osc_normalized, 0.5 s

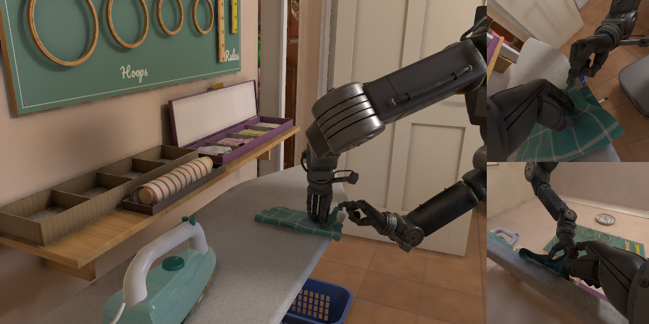R 364 77 882, 76 60 -24, 19 15 97, 0, tips 28 66 79, 24 91 102, 4 34 54, -8 31 49, -19 31 46. L 403 124 895, -2 20 -98, -24 95 19, 13, tips 13 -26 104, 17 -51 106, 4 -53 105, -11 -53 102, -23 -54 92. Base. Camera 90 1080 1366, 47 -83 -30, -87 -50 0

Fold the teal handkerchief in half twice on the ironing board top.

[-0.017, 0.003, 0.024, 0.000, 0.000, 0.000, 1.00, 0.000, 0.000, 0.000, 0.000, 0.000, 0.000, 0.000, 0.000, 0.000, 0.000, 0.000, 0.000, 0.000, 0.000, 0.000, 0.000, 0.000, 0.000, 0.000, 0.000, 0.000, 0.52, 0.000, 0.000, 0.000, 0.000, -0.010, -0.001, 0.000, 0.000, 0.000, 0.000, 0.000, 0.000, 0.000, 0.000, 0.000, 0.000, 0.000, 0.000]
